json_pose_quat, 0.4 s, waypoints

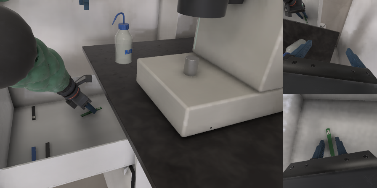R 776 113 679, 54 19 -82, 34 -94 0, 34. L 820 356 1059, 0 0 -100, 0 100 0, 110. Camera 653 -688 1234, 35 78 -52, 92 -38 5
{"right": {"position": [0.776, 0.113, 0.679], "rotation": [0.052, -0.940, -0.166, -0.294], "gripper": 0.034}, "left": {"position": [0.820, 0.356, 1.059], "rotation": [0.001, 0.000, -1.000, 0.000], "gripper": 0.110}}

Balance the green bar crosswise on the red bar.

{"right": {"position": [0.778, 0.114, 0.676], "rotation": [0.052, -0.940, -0.166, -0.295]}, "left": {"position": [0.820, 0.356, 1.060], "rotation": [0.000, 0.000, -1.000, 0.000]}}
